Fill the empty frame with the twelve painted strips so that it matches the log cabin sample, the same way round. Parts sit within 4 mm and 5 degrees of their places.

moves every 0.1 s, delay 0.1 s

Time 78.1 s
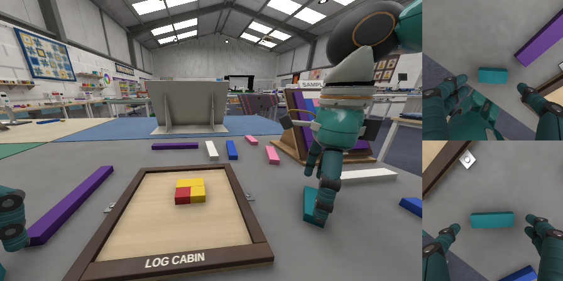C520 R549542304500600500553500585114t500434646i512565647m488565647e607465261 L432542270511599490568500574086t500552645i512449647m488449647e363457244

L499504500500501500500
L498505501
L498505501
L498505501
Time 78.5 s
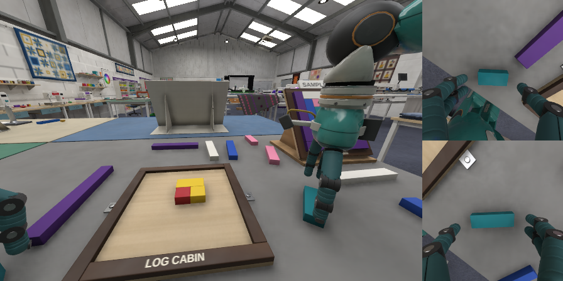C520 R549542304500600500553500585114t500434646i512565647m488565647e607465261 L431543270511599490568500573086t500552645i512449647m488449647e363457244

L498505501
L499505500500501500500
L500505500
L500506500
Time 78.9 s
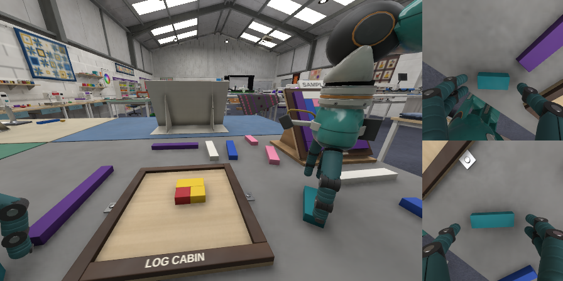C520 R549542304500600500553500585114t500434646i512565647m488565647e607465261 L431546271511599490569500573086t500552645i512449647m488449647e363458244

L500506500
L500505500
L501505500
L501505500
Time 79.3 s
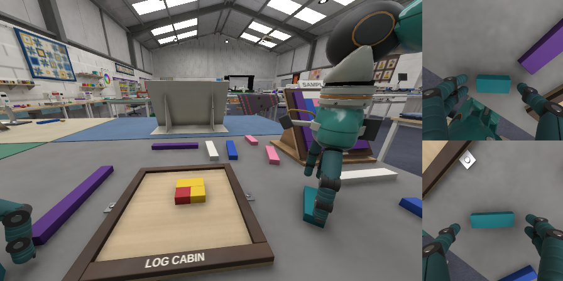C520 R549542304500600500553500585114t500434646i512565647m488565647e607465261 L431548271511599490569500573086t500552645i512449647m488449647e364459245

L500503500
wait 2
Lt500494500i500504500m500504500
Lt500492500i500505500m500505500
Lt500493500i500505500m500505500
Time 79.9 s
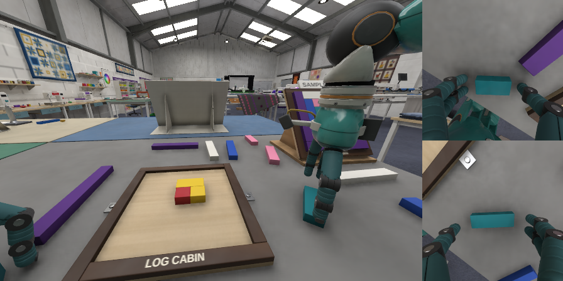C520 R549542304500600500553500585114t500434646i512565647m488565647e607465261 L431549271511599490569500573085t500551645i512449647m488449647e364460246

Lt500498500i500505500m500505500
Li500505500m500505500
Li500505500m500505500
Lt500498500i500505500m500505500
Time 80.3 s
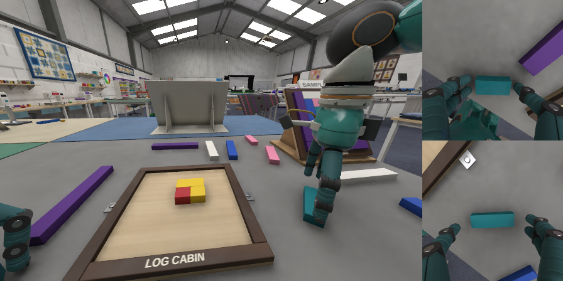C520 R549542304500600500553500585114t500434646i512565647m488565647e607465261 L431549271511599490569500573071t500545645i512457646m488457646e364460246

Lt500495500i500505500m500505500
Li500505500m500505500
Lt500495500i500505500m500505500
Lt500495500i500505500m500505500
Lt500495500i500505500m500505500
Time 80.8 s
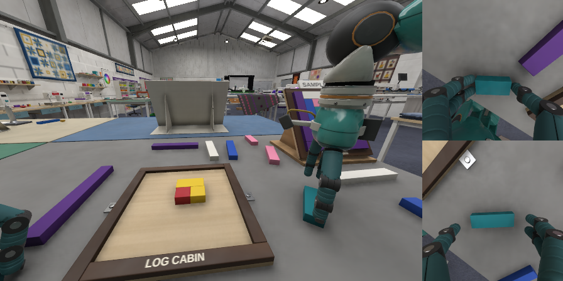C520 R549542304500600500553500585114t500434646i512565647m488565647e607465261 L431549271511599490569500573059t500539645i512464647m488464647e364460246

Lt500495500i500505500m500505500
Lt500498500i500501500m500501500
Lt500494499i500504499m500504499
Lt500489499i500507499m500507499
L500501500t500488498i500509499m500508499
Lt500488498i500509499m500509499
Li500510499m500510499
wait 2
L500497500
L500492501
L502484501500498500500
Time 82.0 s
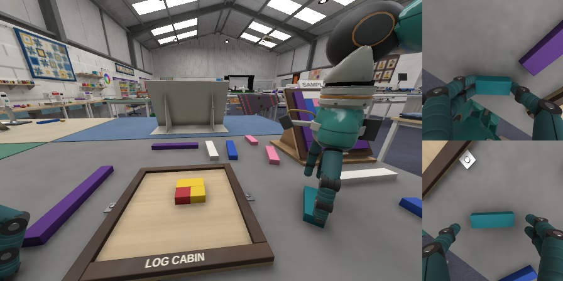C520 R549542304500600499553500585114t500434646i512565647m488565647e607465261 L431549271511599490569500573055t500537645i512465647m488465647e364460246

L505479502500495500500
L515479512500491500500
L525483522499487500500e511503526
L530489527499485500500
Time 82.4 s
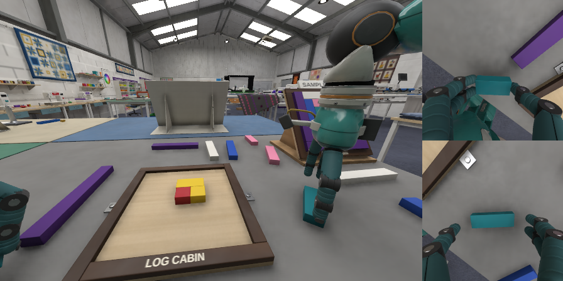C520 R549542303500600500553500585114t500434646i512565647m488565647e607465261 L434541273512599491563500578055t500537645i512465647m488465647e364458246

L531492528500484500500
L531495527500483499500
L532496528501483500500
L533498528501484500500
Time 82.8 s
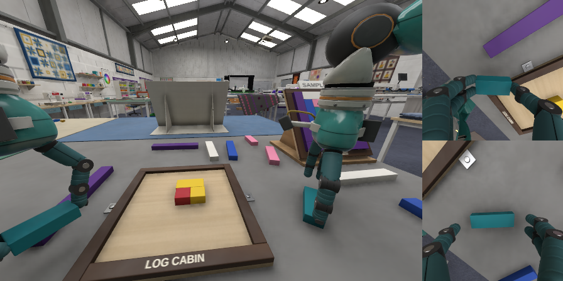C520 R550545302500600499553501585114t500434646i512565647m488565647e608467260 L448539283514599493542500591055t500537645i512465647m488466647e373464259

R500500500 L533498528500484500500
L532499528500483500500
L531499527501484500500e527504525
L529501526501484500500
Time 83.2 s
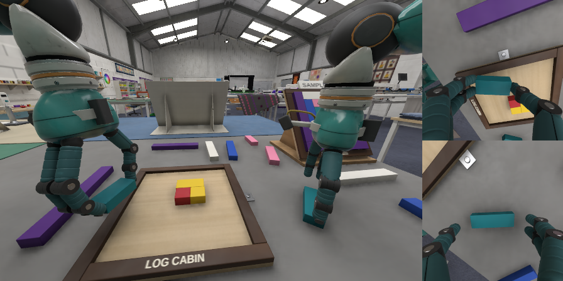C520 R549542303500600499553500585114t500434646i512565647m488565647e607465261 L462536297515599497518500598055t500537645i512465647m488466647e384467274

L528502526501484499500
L523506520500487499500
L516510513500490500500
L508511507501494500500
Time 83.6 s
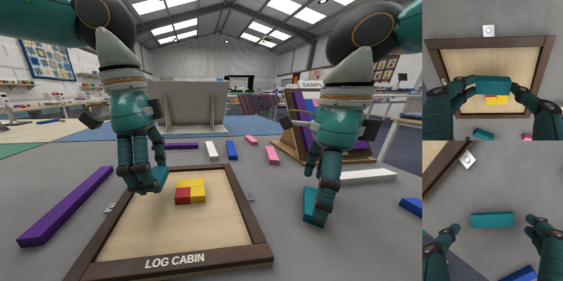C520 R549542304500600500553500585114t500434646i512565647m488565647e607465261 L474537308515599500496500600055t500537645i512465647m488466647e395469283

L503509502
L501505500
L501502500500500500500
L500500500
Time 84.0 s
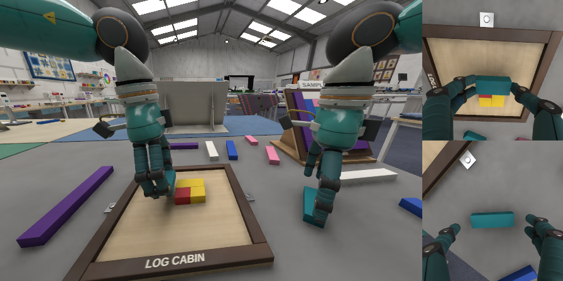C520 R548542303500600500553500585114t500434646i512565647m488565647e607465261 L476541310515599502490500600055t500537645i512465647m488466647e398472284

hold
hold
hold
L500501500
L500503499
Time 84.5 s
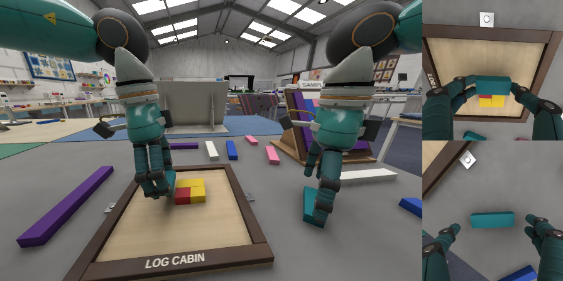C520 R549542303500600500553500585114t500434646i512565647m488565647e607465261 L476541310515599502490500600055t500537645i512465647m488466647e398472284

L500505498
L501505499500501500500
L500505500
L499505500
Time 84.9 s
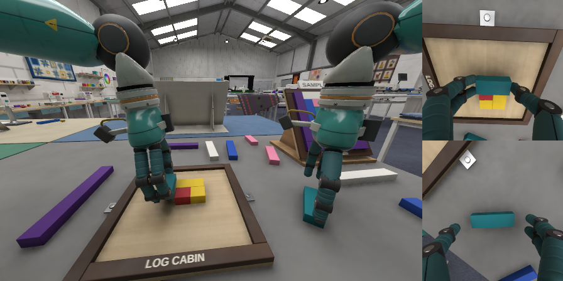C520 R549542303500600499553500585114t500434646i512565647m488565647e607465261 L476543309515599502491500600055t500537645i512465647m488466647e398473285

L499505500
L500505500
L500505499
L500504499
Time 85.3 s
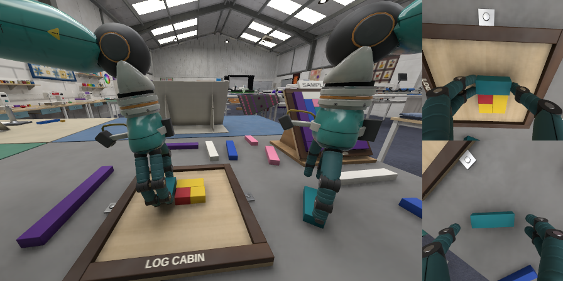C520 R549542303500600500553500585114t500434646i512565647m488565647e607465261 L476545309515599502491500600055t500537645i512465647m488466647e398474285

L500503500
hold
hold
L500500500
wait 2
L502500501
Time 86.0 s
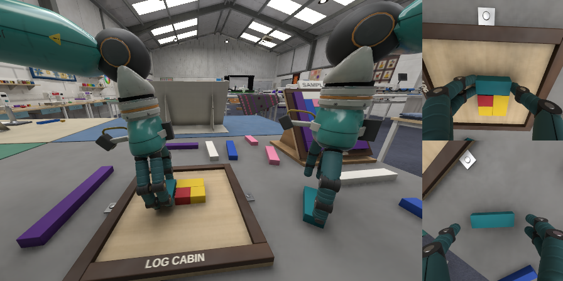C520 R549542303500600500553500585114t500434646i512565647m488565647e607465261 L476546309515599502491500600055t500537645i512465647m488466647e398475285

L503501502
L503501502
L502502501
L501502501
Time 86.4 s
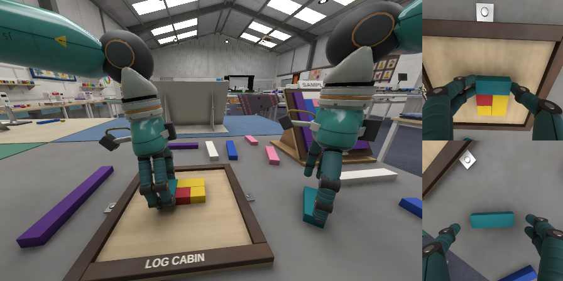C520 R549542303500600500553500585114t500434646i512565647m488565647e607465261 L477547310515599502491500600055t500537645i512465647m488466647e399475285

L501502501
L500500500
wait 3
L501500500
hold
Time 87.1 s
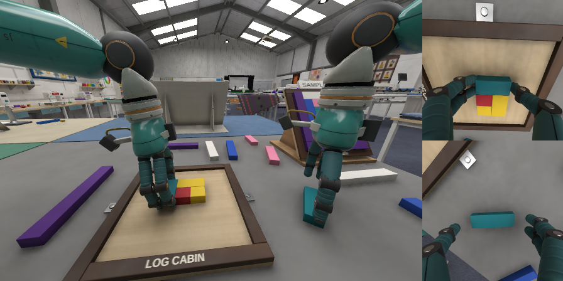C520 R548542304500600500553500585114t500434646i512565647m488565647e607465261 L477547310515599502491500600056t500538645i512465647m488465647e399475285

Lt500492499i500506499m500506499
Lt500498500i500501500m500501500
Lt500501500i500499500m500499500
Lt500502500i500498500m500498500
Lt500503500i500496500m500496500
Lt500505500i500494500m500494500
Lt500511500i500489500m500489500
Lt500508500
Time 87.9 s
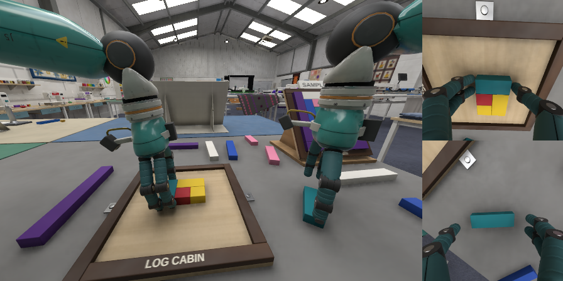C520 R549542303500600500553500585114t500434646i512565647m488565647e607465261 L477547310515599502491500600065t500542646i512460647m488460647e399475285

hold
hold
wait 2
L500499500
L500495500
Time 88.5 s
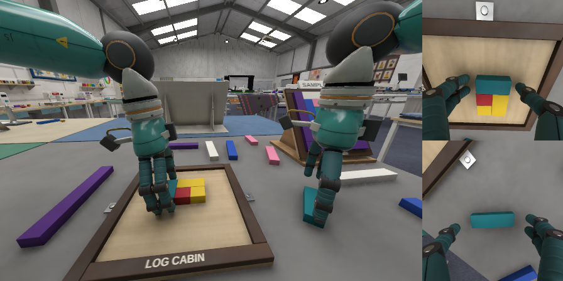C520 R549542303500600500553500585114t500434646i512565647m488565647e607465261 L477547310515599502491500600079t500549646i512453647m488453647e399475285

L500491501
L499488500
L499488500
L500489500
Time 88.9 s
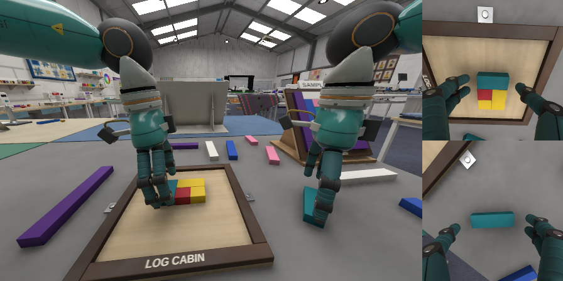C520 R549542303500600500553500585114t500434646i512565647m488565647e607465261 L477543310515599502491500600079t500549646i512453647m488453647e399473285

L501491500
hold
hold
hold
